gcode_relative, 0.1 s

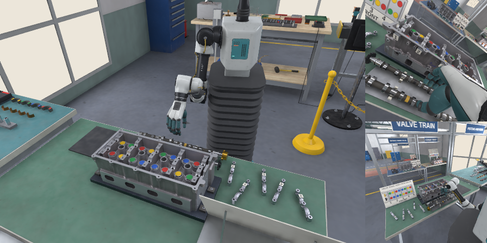R 430 -258 138, -1 10 -99, 96 -29 -4, 46, tips 15 17 125, 21 78 126, 4 78 126, -12 77 122, -28 80 109. Base. Camera 1386 -73 853, -81 -15 -57, -17 99 -3

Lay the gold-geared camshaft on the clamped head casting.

G91 G1 X-1.2 Y0.9 Z-18.6 A1.3 B-0.3 C0.9 S40.9
M100 (thumb) -1.0 -10.2 2.0
M100 (index) 0.0 5.0 1.0
M100 (middle) 0.0 0.8 1.0
